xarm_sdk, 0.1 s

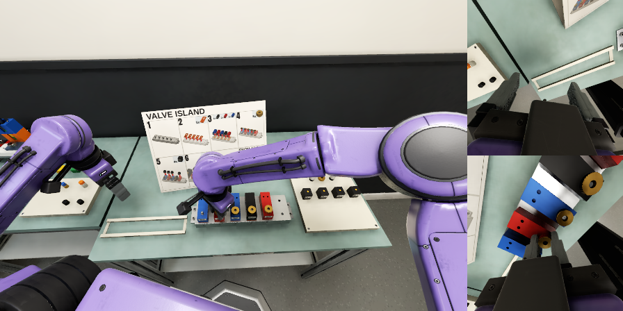R 344 123 78, 0 0 -100, -49 -87 0, 23. L 312 436 148, 0 0 -100, -32 -95 0, 92. Base. Head 14 49. Camera 126 19 610, 64 16 -75, 25 -97 0
right.set_servo_cartesian([343.9, 123.5, 78.3, 179.8, 0.0, -29.0])
right.set_gripper_position(211)
left.set_servo_cartesian([311.6, 436.2, 147.9, -179.8, 0.0, -18.7])
left.set_gripper_position(830)
base.move(0.0, 0.0, 0.0)
head.move(14.3, 48.6)

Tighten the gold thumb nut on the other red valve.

right.set_servo_cartesian([343.7, 124.4, 79.2, 179.8, 0.0, -36.3])
right.set_gripper_position(3)
left.set_servo_cartesian([311.3, 436.5, 147.8, -179.8, 0.0, -18.7])
